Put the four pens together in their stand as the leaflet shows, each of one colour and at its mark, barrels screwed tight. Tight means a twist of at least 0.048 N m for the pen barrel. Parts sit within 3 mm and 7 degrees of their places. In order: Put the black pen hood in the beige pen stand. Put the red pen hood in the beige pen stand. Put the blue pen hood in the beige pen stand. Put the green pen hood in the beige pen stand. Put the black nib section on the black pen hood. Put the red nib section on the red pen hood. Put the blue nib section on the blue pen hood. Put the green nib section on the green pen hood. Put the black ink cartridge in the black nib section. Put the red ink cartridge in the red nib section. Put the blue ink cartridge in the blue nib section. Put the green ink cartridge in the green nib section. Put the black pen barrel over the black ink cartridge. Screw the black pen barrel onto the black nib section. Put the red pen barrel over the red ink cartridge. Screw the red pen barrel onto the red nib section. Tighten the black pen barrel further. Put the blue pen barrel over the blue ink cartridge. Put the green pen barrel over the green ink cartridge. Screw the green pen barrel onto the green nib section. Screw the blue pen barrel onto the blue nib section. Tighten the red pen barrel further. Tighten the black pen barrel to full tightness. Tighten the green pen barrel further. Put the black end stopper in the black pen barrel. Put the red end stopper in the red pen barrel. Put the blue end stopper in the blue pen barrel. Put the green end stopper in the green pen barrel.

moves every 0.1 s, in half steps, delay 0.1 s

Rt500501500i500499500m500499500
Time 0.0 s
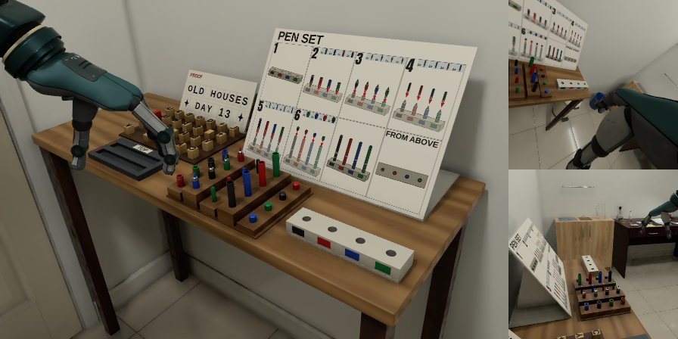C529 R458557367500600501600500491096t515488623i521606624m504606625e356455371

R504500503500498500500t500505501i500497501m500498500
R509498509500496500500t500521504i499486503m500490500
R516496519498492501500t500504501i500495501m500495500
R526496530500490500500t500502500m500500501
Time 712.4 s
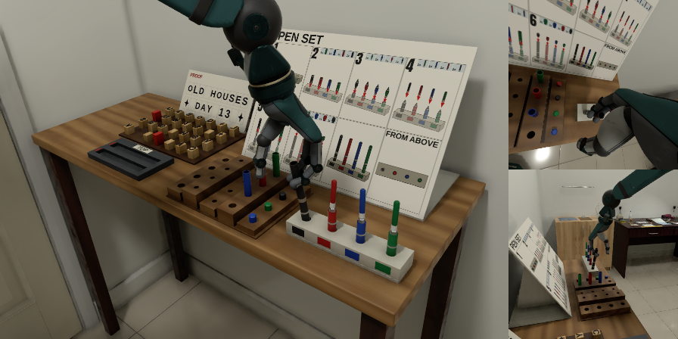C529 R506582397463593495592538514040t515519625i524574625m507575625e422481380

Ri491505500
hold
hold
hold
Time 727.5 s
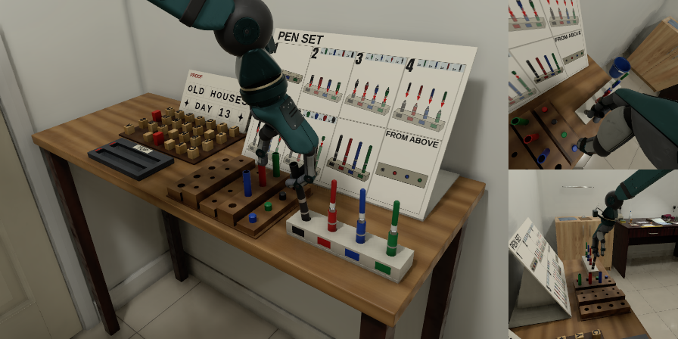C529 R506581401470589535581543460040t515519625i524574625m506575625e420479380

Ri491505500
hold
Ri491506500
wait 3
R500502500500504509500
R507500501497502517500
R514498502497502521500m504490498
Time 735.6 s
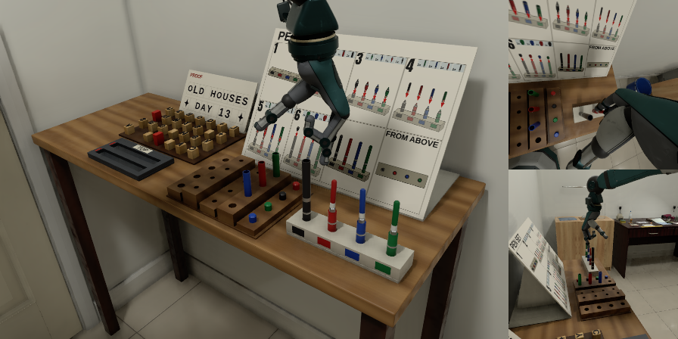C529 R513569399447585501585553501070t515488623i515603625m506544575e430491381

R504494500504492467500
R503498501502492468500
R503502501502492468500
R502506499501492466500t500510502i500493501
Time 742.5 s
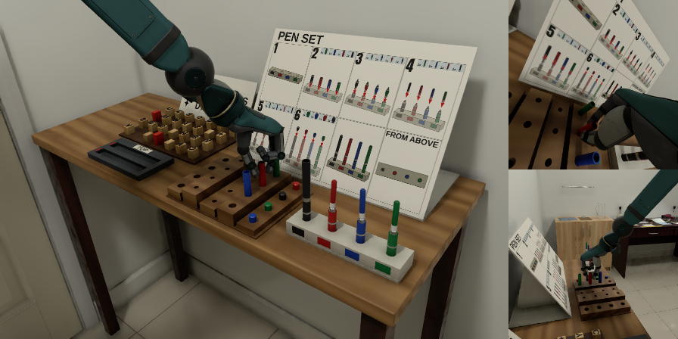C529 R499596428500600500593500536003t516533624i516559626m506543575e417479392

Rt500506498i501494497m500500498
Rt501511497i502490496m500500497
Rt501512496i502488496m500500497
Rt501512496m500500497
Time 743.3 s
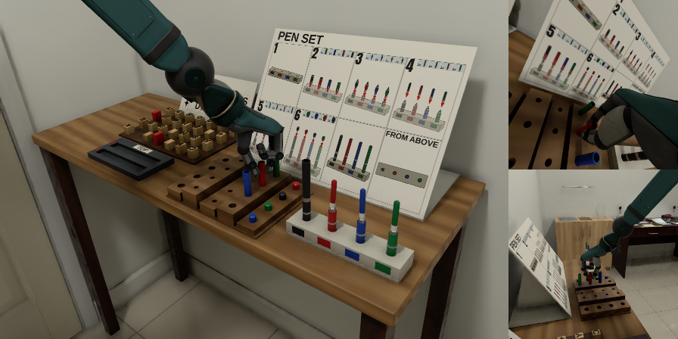C529 R499596428500600500593500536001t516535624i516557625m507544568e417479392

R492500497m500500497
R492500497
Rm500500497
hold
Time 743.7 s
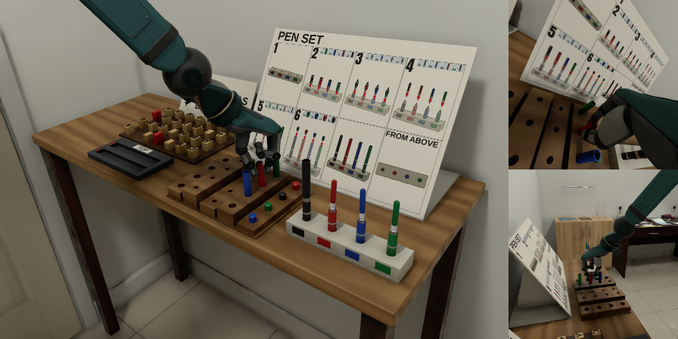C529 R498596427500600500593500536001t516535624i516558625m507544565e416478392

hold
Rm500501498
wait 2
R497498499
R497496499
hold
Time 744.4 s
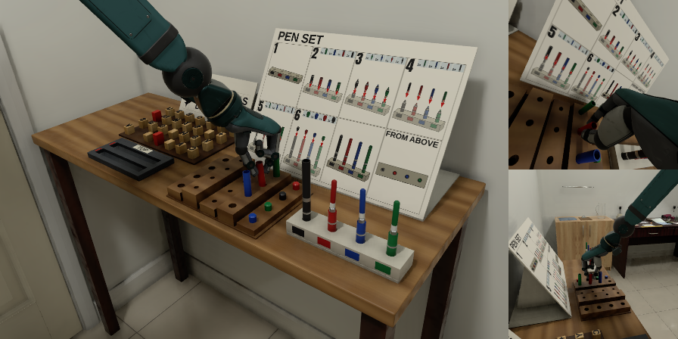C529 R498595427500600500593500536001t516535624i516558625m507545563e416478392

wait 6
R497498499
R497494499
hold
hold
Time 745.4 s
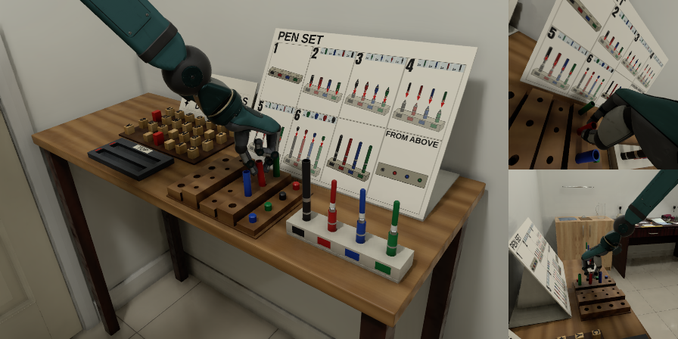C529 R498595427500600500593500536001t516535624i516558625m507545563e416478392

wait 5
R496498497
R496496497
R496494497
R496492497
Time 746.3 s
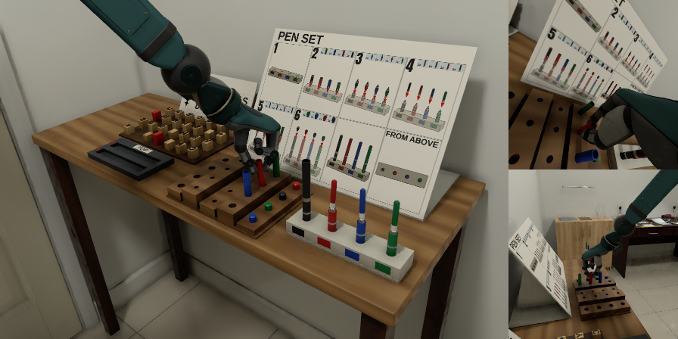C529 R498594427500600500593500536001t516535624i516558625m507545563e416478392

hold
R497492499
hold
hold
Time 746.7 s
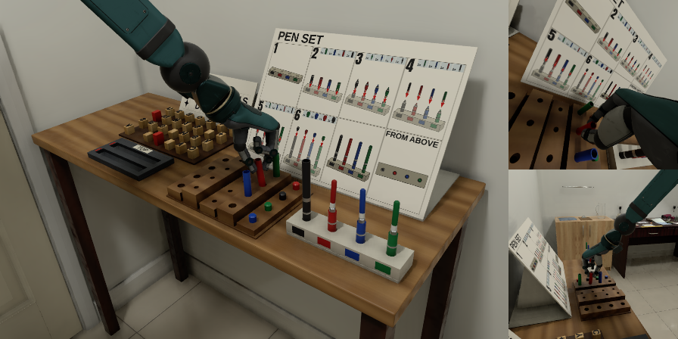C529 R498594427500600500593500536001t516536624i516558626m507545563e415477391

Rt500509497i502486495
hold
hold
hold
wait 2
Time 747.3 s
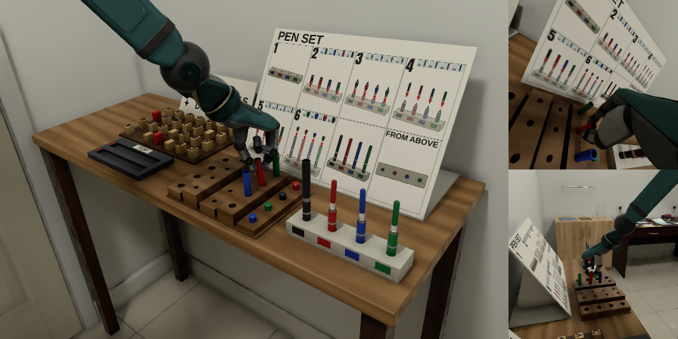C529 R498593427500600500593500536001t516535624i516558626m507545563e415477391

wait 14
R503498501
R506498504
R509498505
R508498503
R507496501
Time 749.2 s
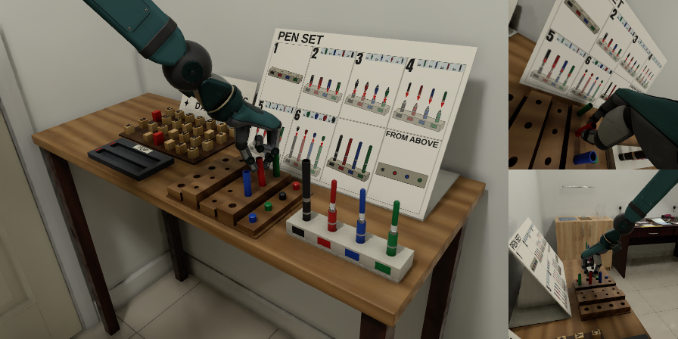C529 R499593428500600500593500536001t516535624i516557625m507545563e415478392

R502494499
R499488498
R497484499
R499480498
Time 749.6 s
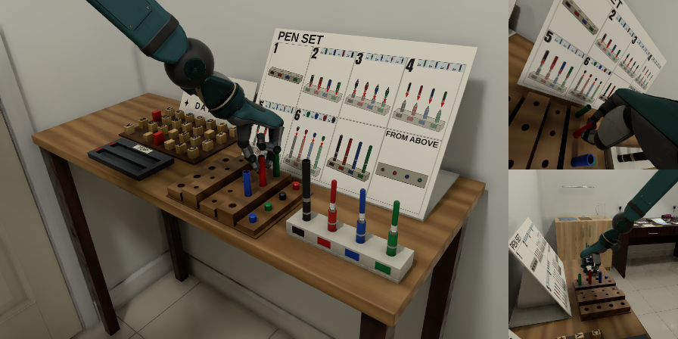C529 R499592428500600500593500536001t516535624i516557625m507545562e415477391

R499478498
hold
R500494500
hold
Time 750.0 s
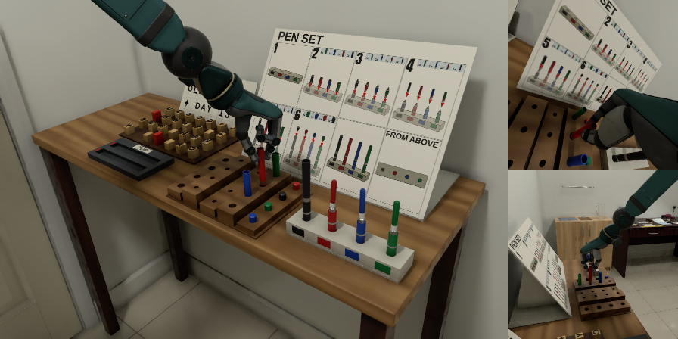C529 R499588427500600500593500536001t516535624i516557625m507545562e413475391

hold
R500486500
R500474500
R500466500
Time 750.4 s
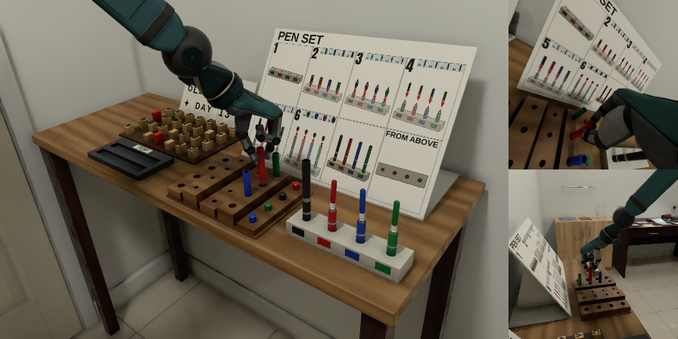C529 R499587428500600500593500536001t516535624i516557625m507545562e413475390

R499466498
R502460499
R502452499
R502438499
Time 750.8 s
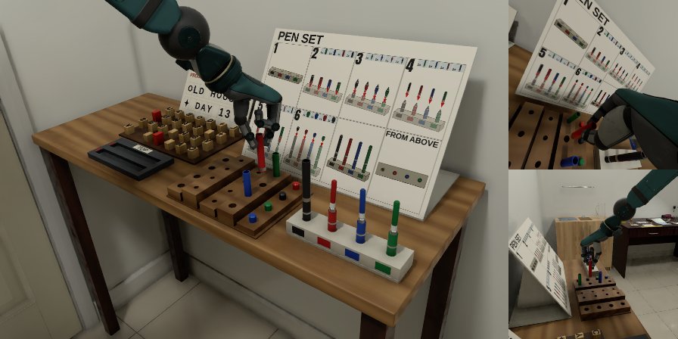C529 R499580427500600500593500536001t516535624i516557625m507545562e409472389

R505430496500502500500
R515422481500504500500
R527426465501508502500
R541448442501514502500
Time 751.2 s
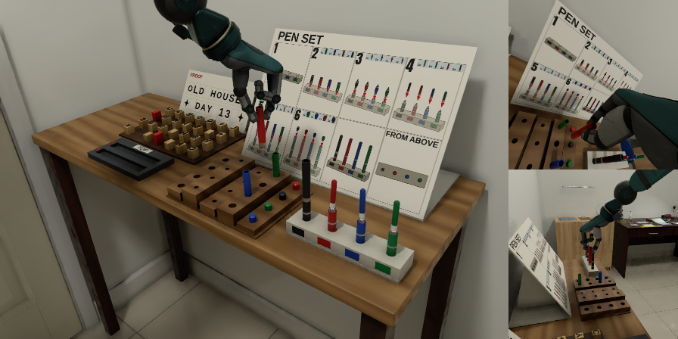C529 R501564425500600500594500534001t516535624i516557625m507545562e403467385

R553472425500516500500
R560492417500516500500
R561498415500516500500
R558502418500516500500
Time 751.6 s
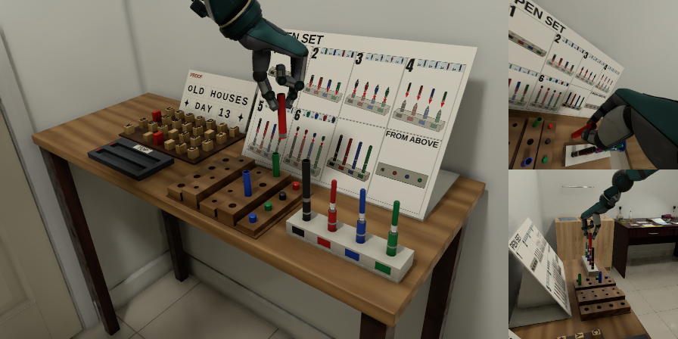C529 R511558413500600500597500524001t516535624i516557625m507545562e406468382

R555500422500514500500
R549504432500512500500
R543508441499510498500
R532518456499508498500
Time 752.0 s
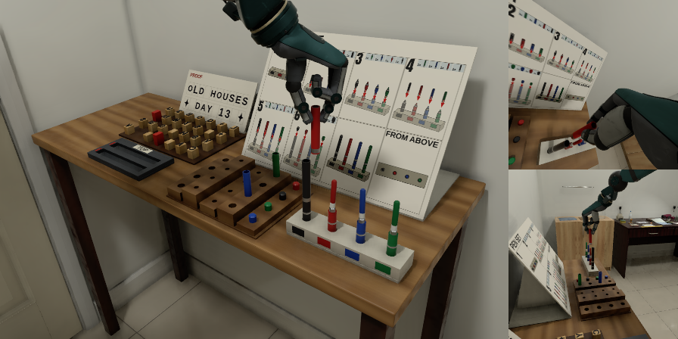C529 R523559396499600500599501513001t516535624i516557625m507545562e415474378

R519526471
R508528485500502500500
R504522494
R501516497
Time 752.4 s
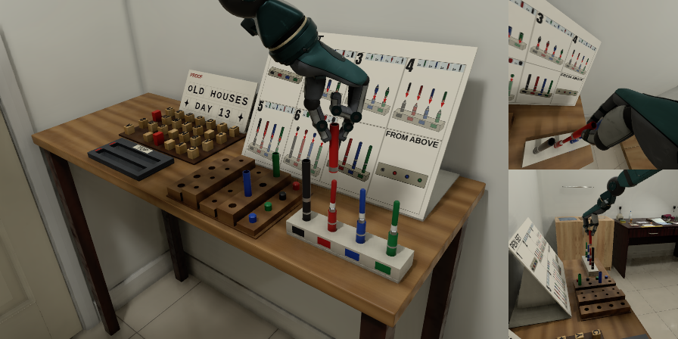C529 R527563391500600500599500510001t516535624i516557625m507545562e418476377

R499512498
hold
hold
hold
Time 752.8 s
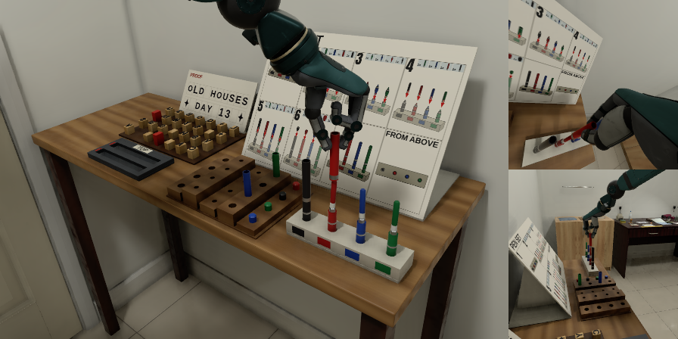C529 R527566391500600500599500510001t516535624i516557625m507545562e418477377

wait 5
R500502500502502499500
R500504500
R500506500501502497500
R500506500501502497500
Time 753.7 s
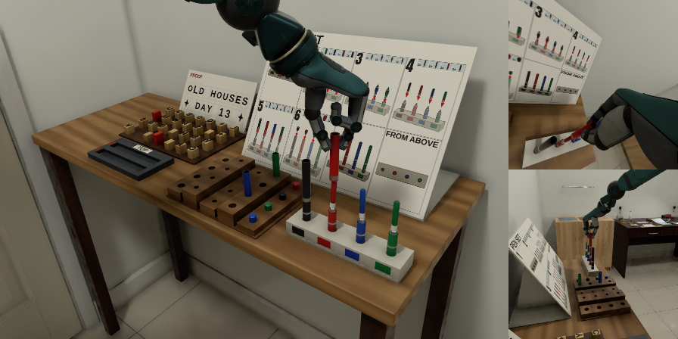C529 R527566391500600501600500509001t516535624i516557625m507545562e418477377

R498504501
R500504500
R500506500
R500508500
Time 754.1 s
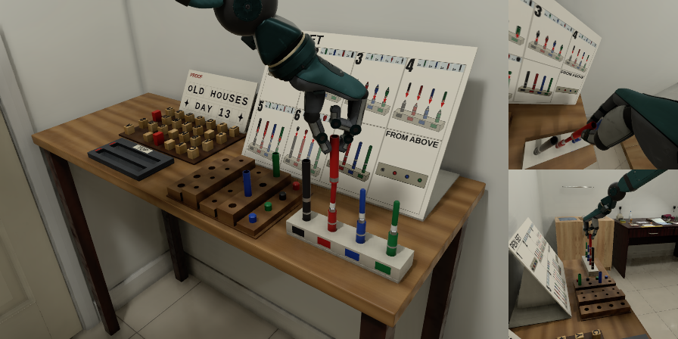C529 R527567391501600501600499508001t516535624i516557625m507545562e418477377

R500508500
R500508500
R500508500
R499508498
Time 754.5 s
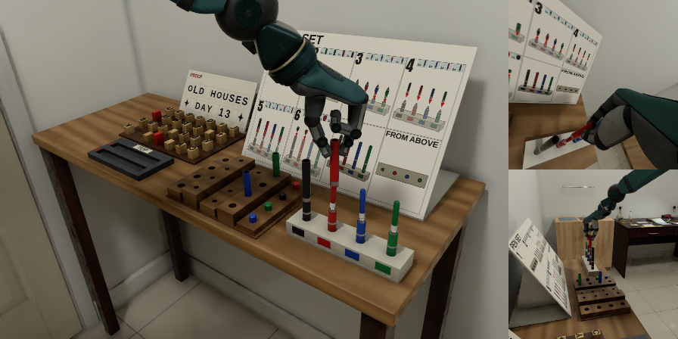C529 R527569391501600501600499508001t516535624i516557625m507545562e419478377

R499510498
R500512500
R500512500
R500512500
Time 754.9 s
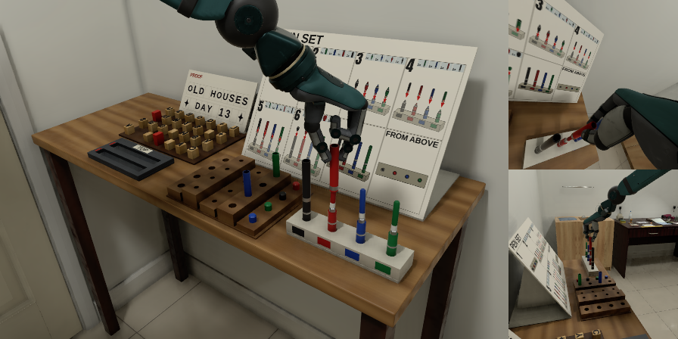C529 R527571391501600501600499508001t516535624i516557625m507545562e420478377

R500510500
R500510500
R500510500
R500512500
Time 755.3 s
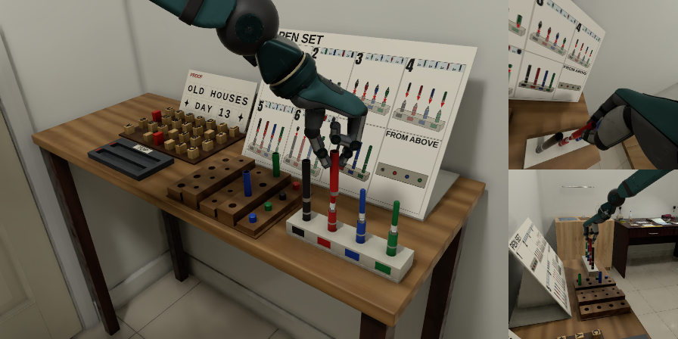C529 R527573391501600501600499508001t516535624i516557625m507545562e421479377

R500512500
R500512500
R500510500
R500508500
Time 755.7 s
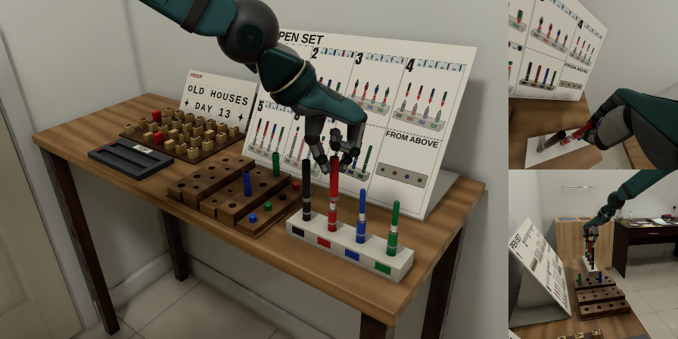C529 R527576391501600501600499508001t516535624i516557625m507545562e421480377

R499508498
R499508498
R500508500
R500506500
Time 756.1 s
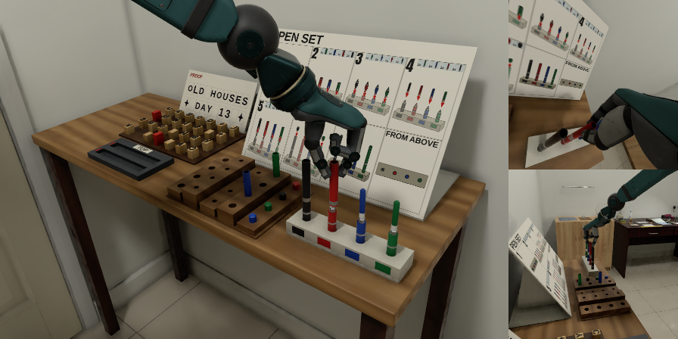C529 R527578391501600501600499508001t516535624i516557625m507545562e422481377

R500504500
R500504500
R500504500
R500504500
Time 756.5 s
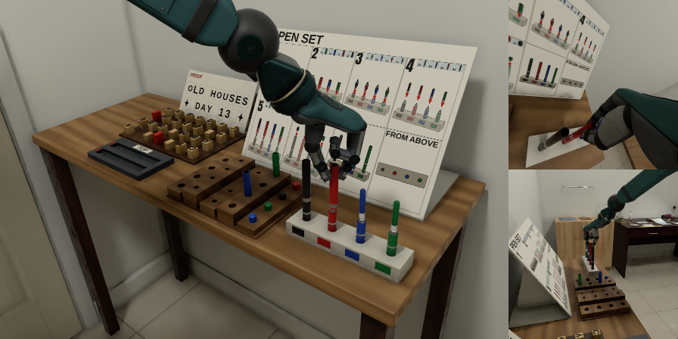C529 R527579391501600501600499508001t516535624i516557625m507545562e422481377

R500504500
R500506500
R498506501
R498506501
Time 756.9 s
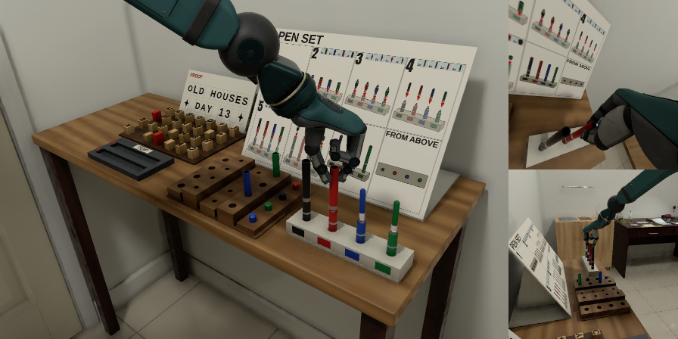C529 R527580391501600501600499508001t516535624i516557625m507545562e423481377

R500500500
hold
R500500500
hold
